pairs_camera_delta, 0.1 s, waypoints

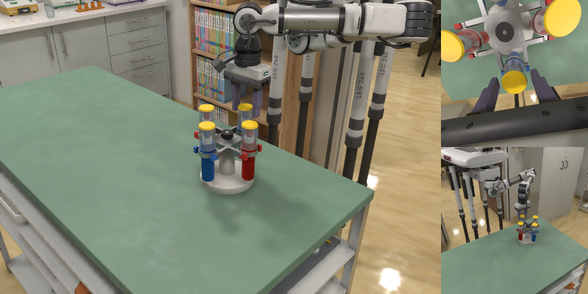R 65 -97 1032, 1 87 50, -74 -33 59, 54. Base. Camera 608, 0 -87 -50

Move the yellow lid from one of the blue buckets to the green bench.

position x=-1 y=+28 z=+16 rotation rx=+0.0 ry=+0.0 rz=+0.1 grip=-40 | base forward=+0 left=+1 turn_left=+0.0
